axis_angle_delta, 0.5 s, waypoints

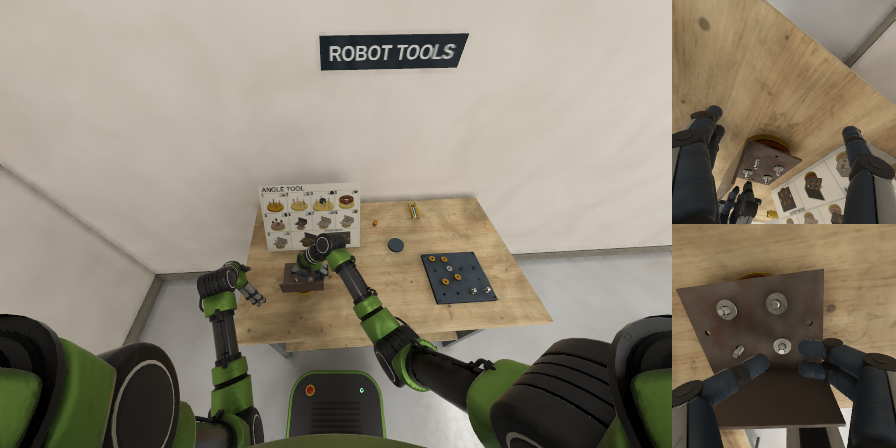R 488 98 80, 0 4 -100, 4 -100 -4, 28, tips 0 -23 130, 12 22 131, -12 22 130. L 447 306 97, 13 -22 -97, 86 50 0, 126, tips 0 75 145, 12 -74 147, -12 -74 147. Base. Head 0 52. Camera 108 1 887, 62 0 -78, 0 -100 0

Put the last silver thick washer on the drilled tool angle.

right position: 0.2 -0.1 2.0; rotation: -0.98 0.02 -0.17 2.1; gripper: 2.7; thumb: 0.0 0.0 0.0; index: 0.0 0.0 0.0; middle: 0.0 0.0 0.0
left position: 0.0 0.0 0.0
base: 0.0 0.0 0.0
head: -0.1 0.0
